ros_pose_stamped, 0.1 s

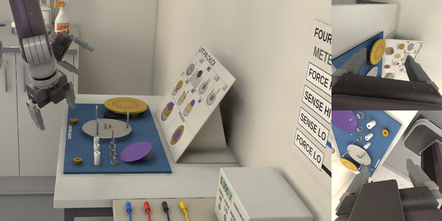R 326 -237 163, 17 43 -88, -75 -52 -40, 94. L 403 315 162, 86 -22 -46, 44 -11 89, 94. Base. Camera 384 -1461 642, 18 92 -35, 98 -16 8
right_pose: {position: {x: 0.3262, y: -0.2368, z: 0.1630}, orientation: {x: -0.872, y: 0.427, z: 0.020, w: 0.239}}
right_gripper: {position: 0.0940}
left_pose: {position: {x: 0.4034, y: 0.3150, z: 0.1619}, orientation: {x: 0.673, y: 0.524, z: 0.318, w: 0.414}}
left_gripper: {position: 0.0940}
base: {forward: 0.0000, left: 0.0000, turn_left: 0.000}

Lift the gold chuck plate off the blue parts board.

right_pose: {position: {x: 0.3823, y: -0.2227, z: 0.1569}, orientation: {x: -0.981, y: 0.077, z: -0.068, w: 0.166}}
left_pose: {position: {x: 0.4038, y: 0.3151, z: 0.1616}, orientation: {x: 0.673, y: 0.524, z: 0.317, w: 0.415}}
base: {forward: -0.0001, left: -0.0001, turn_left: 0.000}
